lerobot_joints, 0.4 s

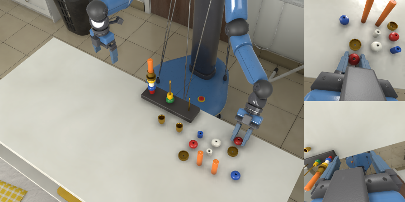R joints -21 48 66 0 -114 21, 638 2 206, 0 0 -100, 0 -100 0, 94. L joints 53 20 69 36 -59 -56, 523 612 20, 70 9 -71, 13 -99 0, 35. Torso joints 667. Camera 1276 889 1217, -44 -44 -78, -67 74 -4
{"right_j1.pos": -21.3, "right_j2.pos": 47.9, "right_j3.pos": 66.0, "right_j4.pos": 0.0, "right_j5.pos": -113.9, "right_j6.pos": 21.3, "right_grip.pos": 100, "left_j1.pos": 52.6, "left_j2.pos": 19.6, "left_j3.pos": 69.3, "left_j4.pos": 35.7, "left_j5.pos": -59.1, "left_j6.pos": -55.9, "left_grip.pos": 38, "t1.pos": 666.8}

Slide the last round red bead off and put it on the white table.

{"right_j1.pos": -21.3, "right_j2.pos": 47.8, "right_j3.pos": 66.1, "right_j4.pos": 0.0, "right_j5.pos": -113.9, "right_j6.pos": 21.3, "right_grip.pos": 100, "left_j1.pos": 52.6, "left_j2.pos": 19.5, "left_j3.pos": 69.4, "left_j4.pos": 35.6, "left_j5.pos": -59.1, "left_j6.pos": -55.9, "left_grip.pos": 58, "t1.pos": 666.8}
